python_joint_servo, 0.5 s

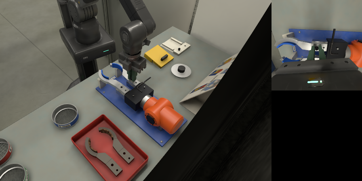R joints -12 37 92 0 51 79, 531 30 99, 0 0 -100, 93 38 0, 12. Torso joints 436. Base. Camera 1059 -277 723, -55 34 -76, 51 86 2
arm.servo_j([-0.202, 0.647, 1.610, -0.001, 0.886, 1.385])
arm.gripper.move(0.012)
torso.move(0.436)
base.move(0.000, 0.000, 0.000)

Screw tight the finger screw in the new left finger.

arm.servo_j([-0.202, 0.647, 1.610, 0.000, 0.885, 2.425])
arm.gripper.move(0.009)
